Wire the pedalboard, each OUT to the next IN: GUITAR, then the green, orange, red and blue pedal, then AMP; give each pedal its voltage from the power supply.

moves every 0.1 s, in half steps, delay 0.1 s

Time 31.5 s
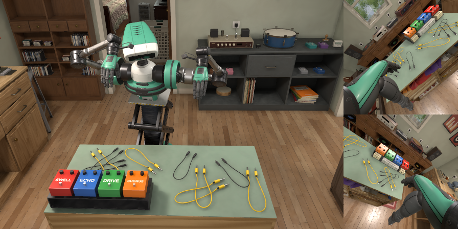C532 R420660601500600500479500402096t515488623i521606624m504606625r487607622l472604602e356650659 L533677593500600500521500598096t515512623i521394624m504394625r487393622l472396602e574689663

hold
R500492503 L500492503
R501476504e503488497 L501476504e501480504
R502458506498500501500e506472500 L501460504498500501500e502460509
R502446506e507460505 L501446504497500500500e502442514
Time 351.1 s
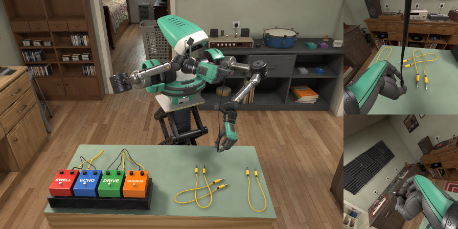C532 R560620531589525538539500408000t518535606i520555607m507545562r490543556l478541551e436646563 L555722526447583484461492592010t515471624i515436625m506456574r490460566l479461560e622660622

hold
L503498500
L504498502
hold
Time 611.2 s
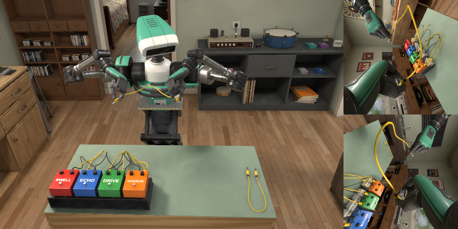C532 R436650530486574435597499477001t516535624i516558625m506545564r490543557l478541552e362654607 L503651526508575434599499511002t515466624i516443626m507455563r490457555l478458551e585661589

R447558456496496485500 L433572480507506496500
R439568450496496483500 L424586478509506495500
R436572447496494483500 L418592478510506494500
R436576447494494481500 L417594476510508494500
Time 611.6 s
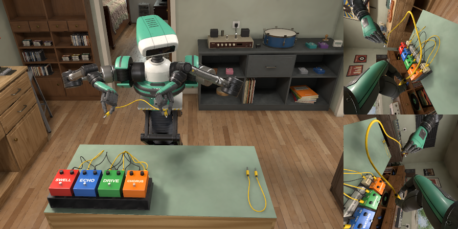C532 R425663520496574433597487481001t516535624i516558625m506545564r490543557l478541552e357663613 L489668522509579439600495508002t515466624i516443626m507455563r490457555l478458551e577665583

R438576445494494481500 L418594475510508494500e440522464
R436576447494496481500 L420594476510506494500e439520468
R435574448494496481500 L421594478509506492500
R435572448493494482500 L420594476509508492500
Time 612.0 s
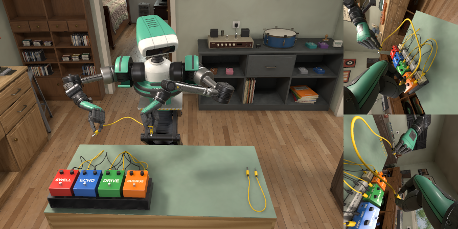C532 R410681506511570430595471486001t516535624i516558625m506545564r490543557l478541552e355673618 L469691516511584446599488501002t515466624i516443626m507455563r490457555l478458551e561671573

R436574447494494484500 L420596474510508494500
R441576446494496484500t500504499e519538473 L423596471509506495500
R450574448494496487500t500502499i501497499l501500500 L430596473506506495500
R468564456495498491500t499497502i499503502m500498511r500497509l501498508 L451588471503504497500
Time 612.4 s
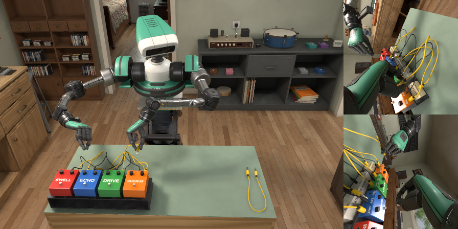C532 R399695496521566428591461490000t516540623i517553624m506545563r490543557l478541552e358679614 L455709511512587451599484496002t515466624i516443626m507455563r490457555l478458551e547676569

R486552465t499500502i499500502 L476578468502502499500
R496536474499500498500t499501501i500498501 L494552465
R500524484t500505500i501496499 L501528467
R500512494t500506498i501493498m500501500 L500510479
